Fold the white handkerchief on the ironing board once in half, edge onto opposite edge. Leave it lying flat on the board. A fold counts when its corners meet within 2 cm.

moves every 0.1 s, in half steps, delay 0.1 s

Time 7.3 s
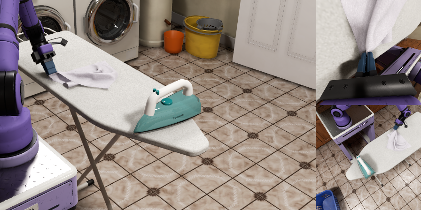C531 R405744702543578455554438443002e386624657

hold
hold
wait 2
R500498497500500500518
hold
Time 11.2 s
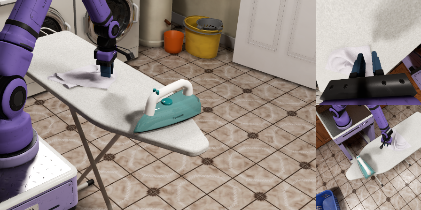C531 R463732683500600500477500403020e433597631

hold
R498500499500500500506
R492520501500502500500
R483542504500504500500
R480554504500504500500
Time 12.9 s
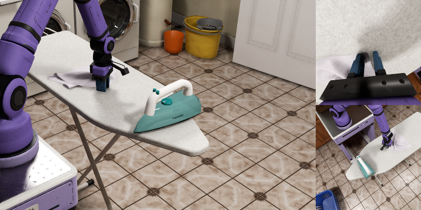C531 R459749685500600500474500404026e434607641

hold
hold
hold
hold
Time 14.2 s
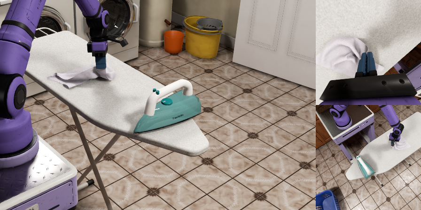C531 R456731699508598481502481402002e422605643

R484480568480470493500
R485490571481472494500
R486500572481472494500
R487508571481470494500
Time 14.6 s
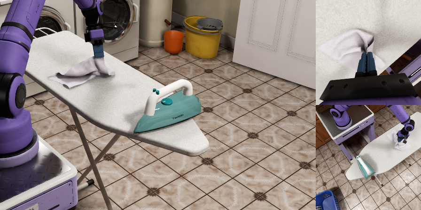C531 R453728714517594469523466409002e417614651

R486516569481470494500
R488524566481472494500
R491532563480472496500
R492536562480470496500
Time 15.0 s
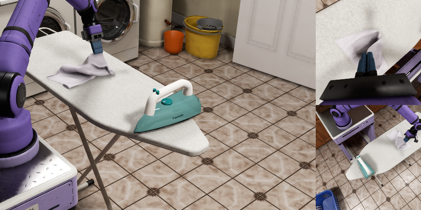C531 R450732730529587460540451422002e413632662

R495540556481472494500
R497542550484474494500
R499538538488480495500
R501528527491486498500
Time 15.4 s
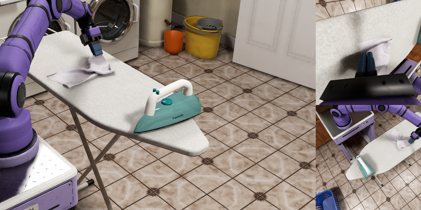C531 R448741743540580456552440440002e411657670

R500514513
R499504502
hold
hold
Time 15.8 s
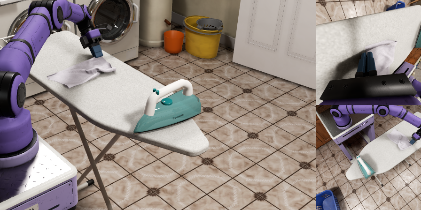C531 R448744746543579455555438444002e411667672

hold
hold
R503498497
R504496495
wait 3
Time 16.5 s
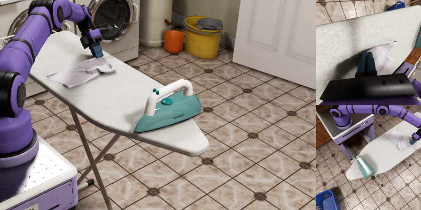C531 R449744745543579455555438444002e411667672

hold
R504498493
R509498487
hold
hold
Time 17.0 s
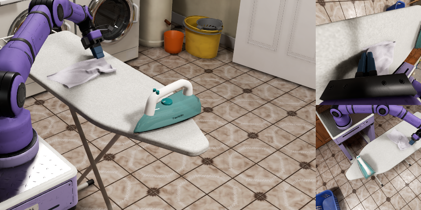C531 R450744744543579455555438444002e412665671

hold
hold
R500498497500498500518
hold
R500496497
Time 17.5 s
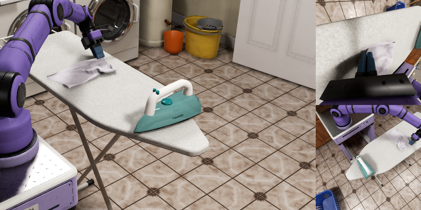C531 R450744744543579456555438444012e412664671

hold
R494484500
R482462506503500503500
R474448496509500508500
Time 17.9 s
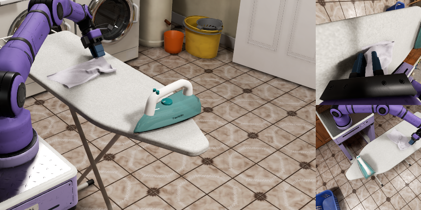C531 R449742744543579456555438444020e411664671

R472450471517502514500
R470456449523502519500
R473470433525500524500
R475484421526500525500
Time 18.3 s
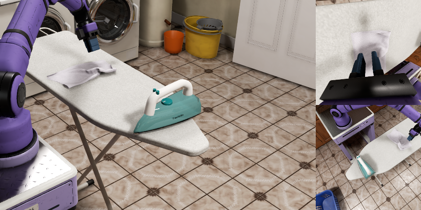C531 R443733737533589467561454436020e410641666

R476496417525500524500
R477504415525500524500
R479514419525502524500
R482524422525502524500
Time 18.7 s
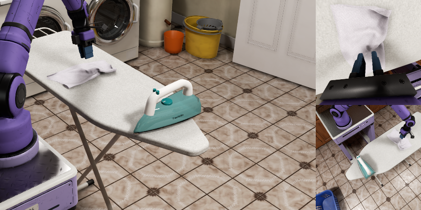C531 R439733719516598485568478430020e415616652

R485536425523500522500
R493544437519500518500
R507548464509500511500
R521544491
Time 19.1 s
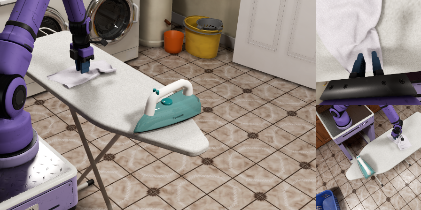C531 R437742704501600500569499427020e425607643

R531522516
R539504528
R540496534
R540498536
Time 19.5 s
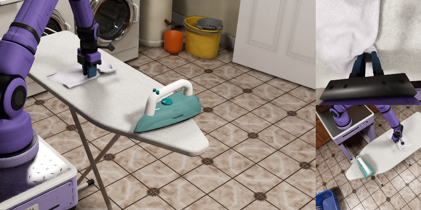C531 R444747708500600500569500427020e431613646

R541498535e528526508
R540496534e528526508
R538496532e522526508
R537498534e521528510
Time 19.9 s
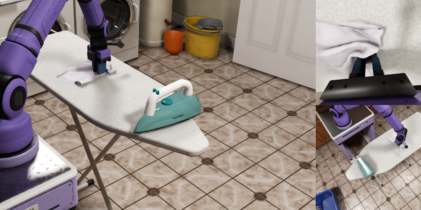C531 R453746717500600500569500427020e437618648

R538498532
R540498534
R540498534
R540498534
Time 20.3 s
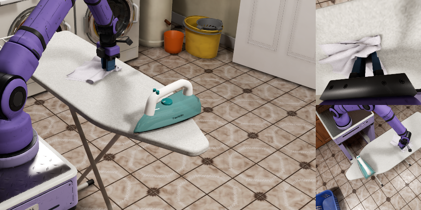C531 R461747725500600500569500428020e441625650

R540498534
R534498528
R515496513
hold
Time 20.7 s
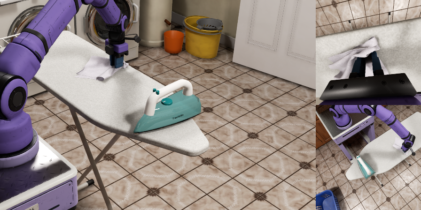C531 R469747732500600500569500428020e445632653

R498498499
hold
hold
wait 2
R497498500
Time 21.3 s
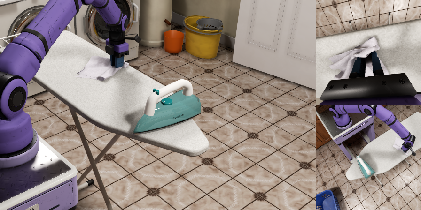C531 R469747732500600500569500428020e445632653

hold
hold
hold
R497470495
R493442489
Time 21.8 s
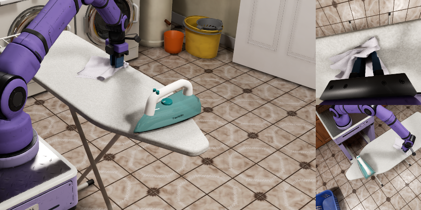C531 R469746732500600500569500428020e445632653

R485422477501502498500
R475422461
R464428443
R457448430
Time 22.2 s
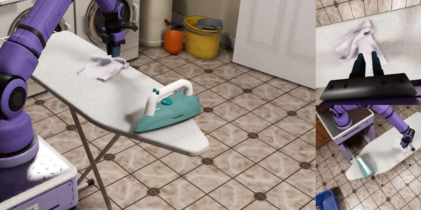C531 R465730726501600501568500427020e441619646

R451466422
R448478416
R446490415499502502500
R448498416
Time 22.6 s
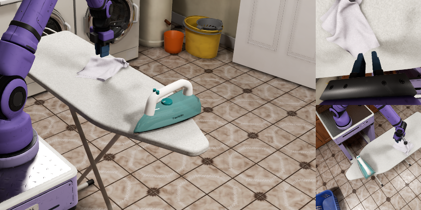C531 R455724708501600501568500427020e436603636

R445504417
R445506417
R453508426
R461508438
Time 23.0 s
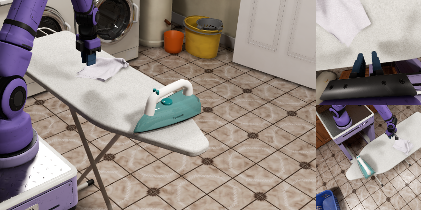C531 R444725690500600501567500426020e430593628

R476504464
hold
R498498499
hold
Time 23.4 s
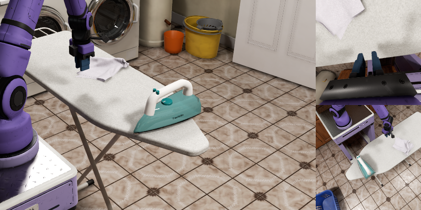C531 R440726683500600500567500426020e427590625

R499498502500504500514
R501500514500516500500
R506502526500528500500
R510504532500532500500
R510506532500532500500
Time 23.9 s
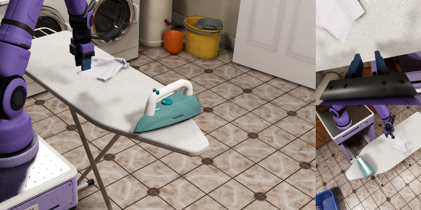C531 R440726687500600500558500419034e426591627

R507506532500534500500
R507506532500534500500
R508508531500534500500
R510512532501534498500
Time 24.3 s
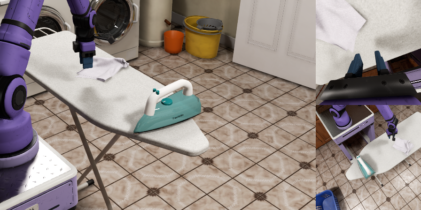C531 R442728694500600500536500407034e424596633

R507514529501532498500
R508516528500534500500
R506518526500534500500
R505520525502534501500
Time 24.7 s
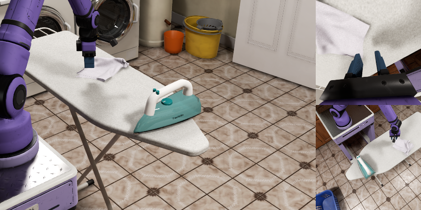C531 R444732701500600500510500401034e422601639

R506524521502532501500
R506528518500532500500
R504530514500534500500
R502530513501532498500
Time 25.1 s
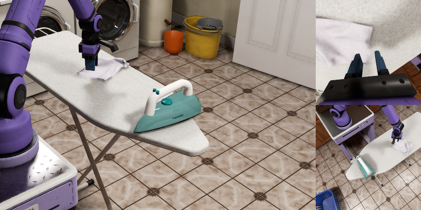C531 R446737706500600500484500401034e421607645

R501534508501522498500
R500536503500512500500
R500522500500506500500
R498506499
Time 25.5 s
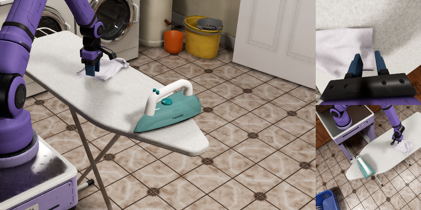C531 R446745709500600500467500406034e419613650

hold
hold
R500502497
R500508497
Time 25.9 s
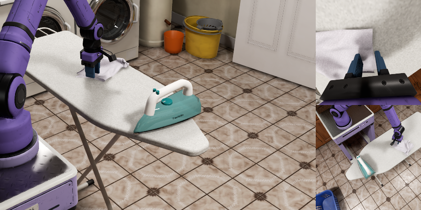C531 R446746709500600500466500406034e419614650

R498510499
R498506499
R498504499
R498504499
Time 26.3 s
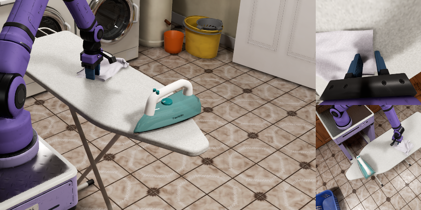C531 R446748709500600500466500406034e420615651

hold
R500504497
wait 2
R498502499500500500490
R498502499500500500490
R500504497499500502490
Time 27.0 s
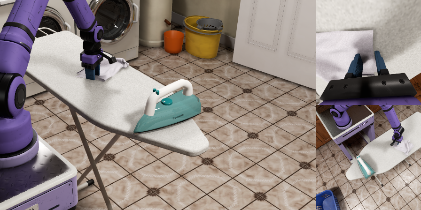C531 R446749709500600500466500406032e420615651

R498504496499500502490
R498504496500500500490
R498504496500500500493
R498504496499500502493
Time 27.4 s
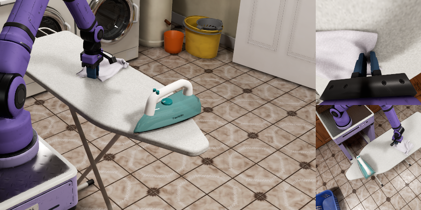C531 R446749709500600501467501406013e420615651

hold
hold
hold
hold
hold
hold
hold
hold
hold
hold
R498502496
hold
R498504496
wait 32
R488494480498502499500
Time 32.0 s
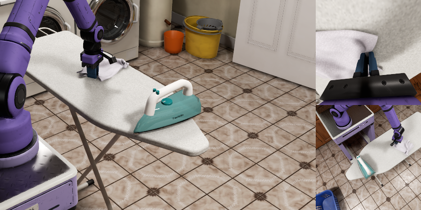C531 R446749709500600500467500406008e420615651

R479484463498506499500
R469480456500508500500
R465484452500510500500
R462490449500512500500
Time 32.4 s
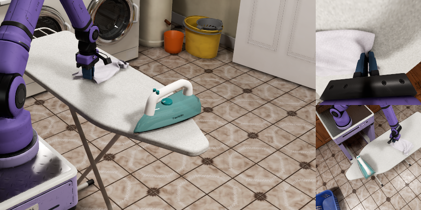C531 R441746701500600500462500407008e417611648

R463498451499512502500
R460502451500512500500
R461506454500512500500
R464506459500510500500
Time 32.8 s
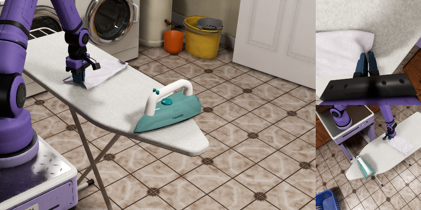C531 R433746690500600500453500411007e412605645

R470508467499508502500
R483504480
R494500492498502499500
hold
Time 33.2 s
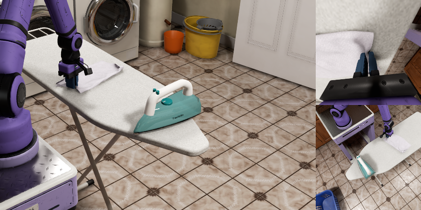C531 R429747685500600500449500414007e410604644

R498498499500500500500
hold
R500498497
hold
R498498499500500500515
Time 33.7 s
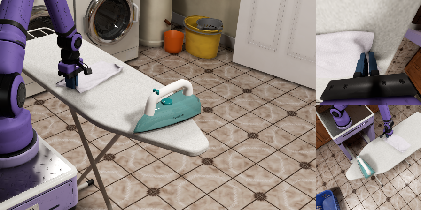C531 R429748685500600499449500414007e409604644

hold
hold
hold
R501486498
R503462503
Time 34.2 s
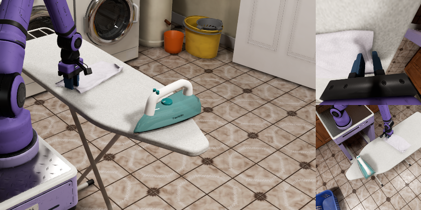C531 R428748685500600499449500414022e409604644

R515442513
R534440531500502500500
R553454545500504500500
R567478551500504500500
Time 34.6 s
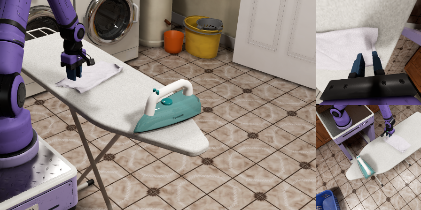C531 R432737689500600499448500414022e408599639

R574500555503506500500
R576512556503506500500
R571520558500506500500
R569526558500506500500
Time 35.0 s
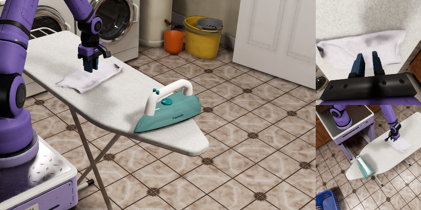C531 R448736701500600500445500416022e416605644

R564528554
R551524548503502500500
R539520544503502500500
R532514540
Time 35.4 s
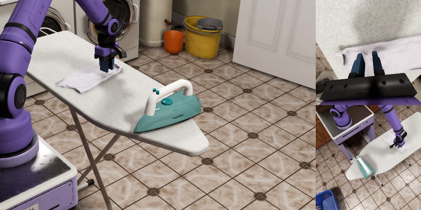C531 R461742714500600500442500418022e423617652

R529510537
R527508536
R525508532
R519506524
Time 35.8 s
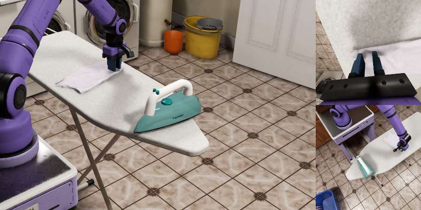C531 R468745723500600500442500418022e427626656

R514504517
R513502516
R509500511
R505500504
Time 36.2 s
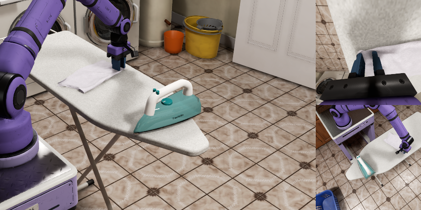C531 R472747728500600501442500418022e430632658

R500498500
hold
hold
R500472494
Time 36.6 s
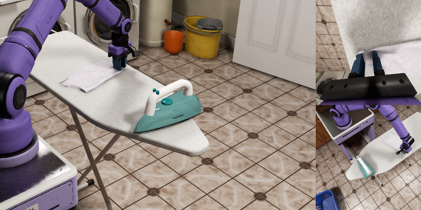C531 R472747729500600501442500418022e430633658

R502444486
R504428467
R507426446
R511432428498500499500
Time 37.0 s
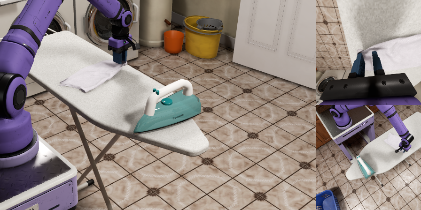C531 R473736724500600501442500418022e429624655

R513444419
R513454414
R512460408
R513464404
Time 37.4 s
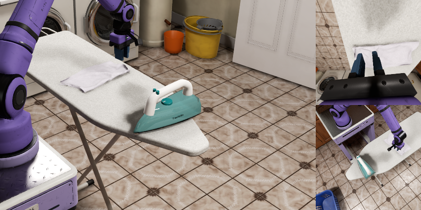C531 R476724706500600500442501418022e428608644

R515470405
R514474407
R515476405e513456445
R511482415e510464451
